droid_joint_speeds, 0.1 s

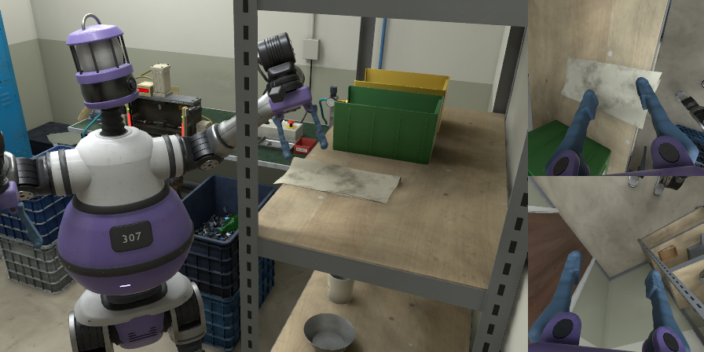R joints 141 30 -125 72 -49 99 -149, 521 -260 1327, 0 0 -100, 0 100 0, 100. L joints 143 40 -107 71 -78 97 3, 553 343 1445, 49 12 -87, -33 -89 -31, 62. Torso joints 314. Camera 1419 -105 1855, -83 34 -44, 38 93 0

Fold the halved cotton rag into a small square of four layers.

[0.00, 0.00, 0.00, 0.01, 0.00, 0.00, 0.00, 0.00, 0.14, 0.03, -0.10, 0.46, -0.27, 0.02, 0.09, 0.38, 0.000]
